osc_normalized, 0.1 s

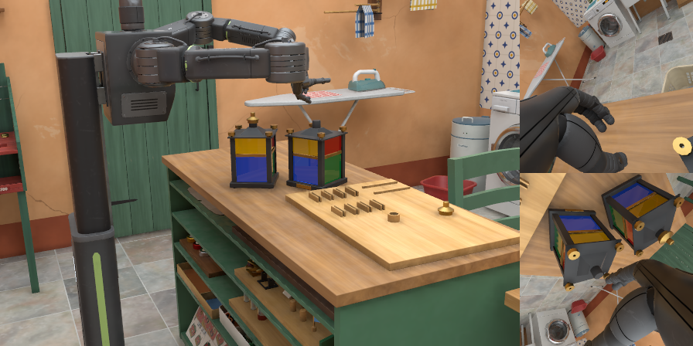R 589 -15 340, 94 19 -27, -32 70 -64, 81, tips 13 -11 103, 20 89 104, 5 89 105, -9 34 56, -18 33 50. L 650 247 302, 0 0 -100, -77 -64 0, 34, tips 13 -16 104, 20 -63 105, 5 -62 105, -8 -34 56, -18 -33 50. Base. Camera -189 -1626 572, 33 91 -26, 94 -35 -3

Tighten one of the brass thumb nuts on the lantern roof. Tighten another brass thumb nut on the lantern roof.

[0.020, -0.027, -0.034, 0.134, 0.238, -0.251, -1.00, 0.000, 0.000, 0.000, 0.000, 0.000, 0.000, 0.000, 0.000, 0.000, 0.000, 0.000, 0.000, 0.000, 0.000, 0.000, 0.000, 0.000, 0.000, 0.000, 0.000, 0.000, 0.17, 0.000, 0.000, 0.000, 0.000, 0.000, 0.000, 0.000, 0.000, 0.000, 0.000, 0.000, 0.000, 0.000, 0.000, 0.000, 0.000, 0.000, 0.000]
